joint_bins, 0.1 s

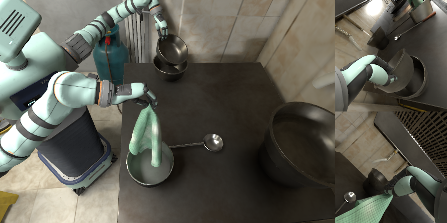R joints 115 28 -44 75 79 -67 46, 622 136 1184, 39 42 -82, 56 60 57, 0, tips 12 32 105, 18 39 104, 3 42 106. L joints -39 65 87 99 140 -106 6, 274 606 1003, 10 -1 -100, -98 15 -10, 0, tips 13 -35 104, 17 -45 105, 3 -43 106. Torso joints 132. Camera 845 -116 1613, -33 49 -81, 77 63 7

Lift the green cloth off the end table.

128 128 128 128 128 128 128 0 128 128 128 128 128 128 128 128 128 128 128 128 128 128 128 128 0 128 128 129 128 128 128 128 128 128 128
